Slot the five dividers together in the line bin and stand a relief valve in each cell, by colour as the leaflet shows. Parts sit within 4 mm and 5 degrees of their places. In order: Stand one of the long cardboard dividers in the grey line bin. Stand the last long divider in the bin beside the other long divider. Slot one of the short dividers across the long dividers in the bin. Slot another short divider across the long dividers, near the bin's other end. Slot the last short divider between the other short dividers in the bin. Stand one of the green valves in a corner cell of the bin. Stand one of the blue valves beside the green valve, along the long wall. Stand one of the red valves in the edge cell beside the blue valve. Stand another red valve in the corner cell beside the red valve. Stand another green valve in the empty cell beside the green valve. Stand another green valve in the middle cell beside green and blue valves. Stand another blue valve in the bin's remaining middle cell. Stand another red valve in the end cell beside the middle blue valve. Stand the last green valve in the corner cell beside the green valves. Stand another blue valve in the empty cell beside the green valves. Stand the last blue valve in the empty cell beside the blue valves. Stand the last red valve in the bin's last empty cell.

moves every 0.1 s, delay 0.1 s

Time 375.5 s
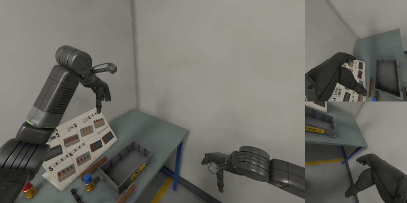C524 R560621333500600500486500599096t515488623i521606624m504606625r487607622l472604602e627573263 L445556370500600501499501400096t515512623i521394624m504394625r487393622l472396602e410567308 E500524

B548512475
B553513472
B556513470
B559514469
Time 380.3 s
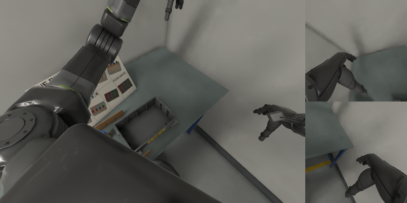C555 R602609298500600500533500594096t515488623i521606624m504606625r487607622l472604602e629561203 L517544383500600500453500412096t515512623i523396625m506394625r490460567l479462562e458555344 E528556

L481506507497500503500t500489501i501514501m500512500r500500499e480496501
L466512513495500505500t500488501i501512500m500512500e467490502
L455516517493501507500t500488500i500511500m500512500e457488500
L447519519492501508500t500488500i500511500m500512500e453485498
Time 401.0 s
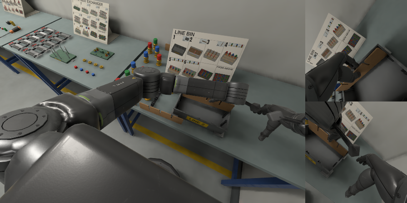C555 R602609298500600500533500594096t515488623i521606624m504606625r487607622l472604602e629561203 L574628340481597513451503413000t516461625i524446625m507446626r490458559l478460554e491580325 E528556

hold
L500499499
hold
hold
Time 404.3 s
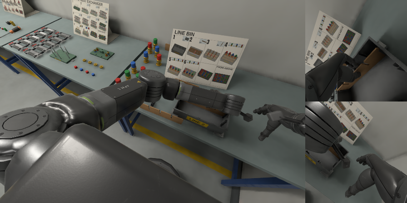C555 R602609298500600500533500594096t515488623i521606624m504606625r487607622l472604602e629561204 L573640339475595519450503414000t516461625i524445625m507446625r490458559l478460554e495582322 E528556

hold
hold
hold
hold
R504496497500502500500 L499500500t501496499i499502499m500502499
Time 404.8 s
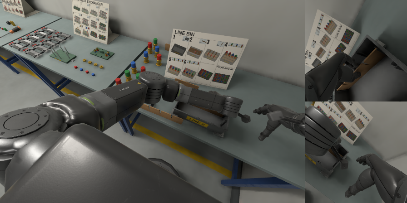C555 R602609298500600500533500594096t515488623i521606624m504606625r487607622l472604602e629561204 L573641339475595519450504414000t516461625i524445625m507446625r490458559l478460554e495582322 E528556

R511494494500503500500 L499501499t501500500i500500501m500501500
R522495488500506500500 L499500499t500501500i500499500m500499500
R531499484500507500500 Lt500502500i500498500m500498500
R533501482500507500500 L499498499t500502500i500497500m500497500
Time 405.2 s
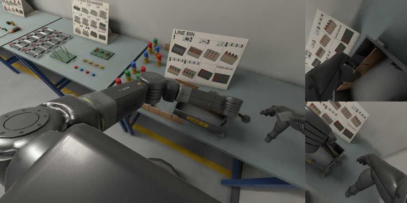C555 R610608294500600500539500592096t515488623i521606624m504606625r487607622l472604602e628558197 L573641339475595519450504414003t516463625i524444626m507445626r490458559l478460554e495582322 E528556

R531501484501507500500 L498497499t500503500i500497500m500497500
R522503488500506500500 L498493499t500508500i500492500m500492500r500500502l500500502
R512504493500504500500 L497487500t500506500i500495500m500494500r500501505e499491505
R504503497 L494479500500500499500t499504499
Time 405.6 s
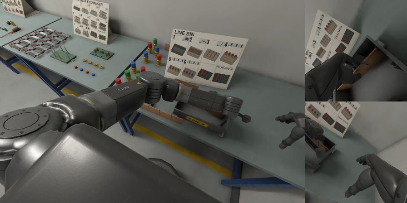C555 R620610289499600500546500589096t515488623i521606624m504606625r487607622l472604602e627556191 L573639339475595519450504414017t516469625i524437626m507438626r490459561l478460555e494581323 E528556

L487473499499500498500r500501504l500500502
L470476495497499496500r500500502
L453483492496498495500r500500502l500500502
L442489491495498494500
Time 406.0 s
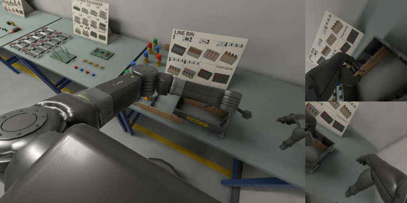C555 R620610289499600500547500588096t515488623i521606624m504606625r487607622l472604602e627556190 L563631337479597516451504413018t515470624i524437626m507437626r490460565l478460557e483579330 E528556

L440491491495498494500e444503520
L440492491495498494500
L441492491495498494500l501501501
L441493490495498494500
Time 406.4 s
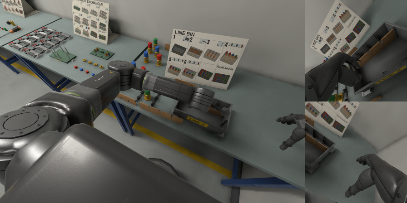C555 R620610289500600500547500588096t515488623i521606624m504606625r487607622l472604602e627556190 L541628333488599509453503412018t515470624i524437626m507437626r490460566l478460558e461581337 E528556

L440494490495498494500
L441498490495497494500e437498498
L447503491496497494500l500500501e441496494
L461512493496498495500
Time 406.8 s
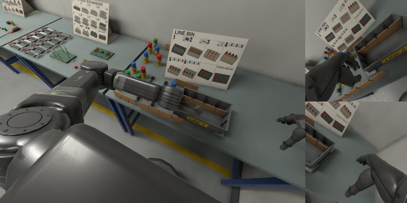C555 R621610289500600500547500588096t515488623i521606624m504606625r487607622l472604602e628556190 L519627330497600503456501410018t515470624i524437626m507437626r490460566l478461559e436581337 E528556

L476518495497499496500
L489518498
L496514499
hold
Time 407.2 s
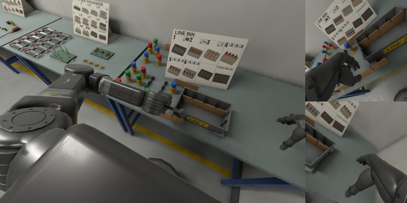C555 R621610289500600500547500588096t515488623i521606624m504606625r487607622l472604602e628556190 L513633328500600501457501410018t515470624i524437626m507437626r490460566l478461560e428583333 E528556

hold
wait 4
L500500500
R499499501
L500500500
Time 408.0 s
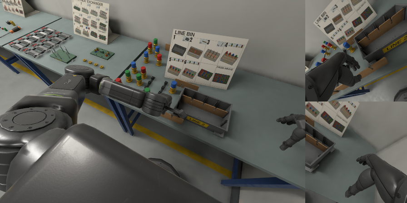C555 R621610289500600500547500588096t515488623i521606624m504606625r487607622l472604602e628556190 L513634328500600501457501410018t515470624i524437626m507437626r490460566l478461560e428583333 E528556

hold
hold
R499499500 L498508501499500500500
L497517501
L497520501
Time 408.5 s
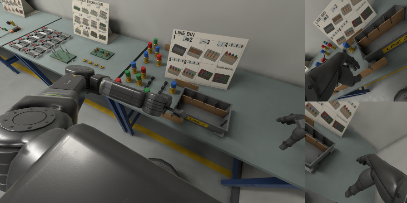C555 R621610289500600500547500588096t515488623i521606624m504606625r487607622l472604602e628556190 L513636329500600500457500410018t515470624i524437626m507437626r490460566l478461560e427584333 E528556

L498516500
L499508500
hold
hold
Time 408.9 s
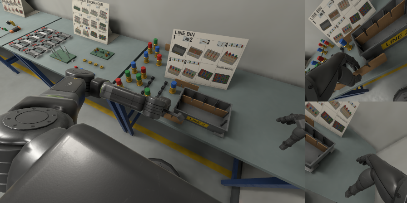C555 R621610289500600500547500588096t515488623i521606624m504606625r487607622l472604602e628556190 L513642329500600500457500410018t515470624i524437626m507437626r490460566l478461560e427586331 E528556

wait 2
Lt500495500i500507499m499506499
hold
Li500506500m500505500
Lt500496500i500505500m500504500
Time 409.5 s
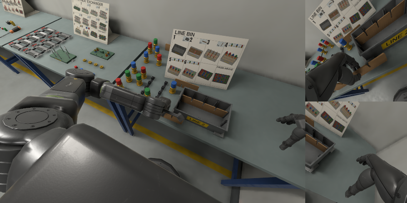C555 R621610289500600500547500588096t515488623i521606624m504606625r487607622l472604602e628556190 L513642329500600500457500410008t515466624i524444625m506442625r490460566l478461560e427586332 E528556

Lt500496500i500505500m500504500
Lt500496500i500505500m500505500
Lt500501500i500501500m500505500
Lt500496498i499502498m500500499l501500499
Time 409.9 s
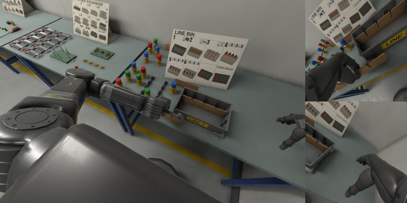C555 R621610289500600500547500588096t515488623i521606624m504606625r487607622l472604602e628556190 L513642329500600500457500410002t515464625i524447626m506447626r490460566l478461560e427586332 E528556

Lt501493498i499502499m500500499r500500497l501500497
Lt501491498i499503499m500500499
L500496500t501494499m500502499r500500497l500500497
L500490500m500503499r500500497l500500498
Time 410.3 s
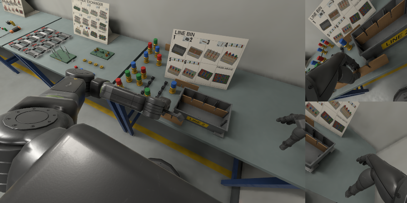C555 R621610289500600500547500588096t515488623i521606624m504606625r487607622l472604602e628556190 L513641329500600500457500410001t515462624i524447626m506446625r490460563l479460557e427586332 E528556

L500479500l500500498e502490506
L500469500e503486509
L507459500r500499498l500499498e512485511
L520455500e526486514
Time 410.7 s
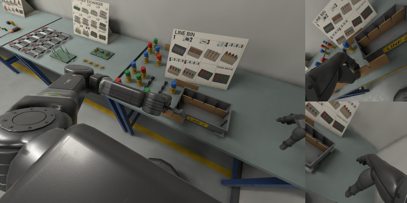C555 R621610289500600500547500588096t515488623i521606624m504606625r487607622l472604602e628556190 L514630329500600500457500410001t515462624i524447626m507446625r490460560l478460554e429581334 E528556

L536459499500501500500
L550471499500502500500
R500500500 L558482498
L560487498500502500500e561497502
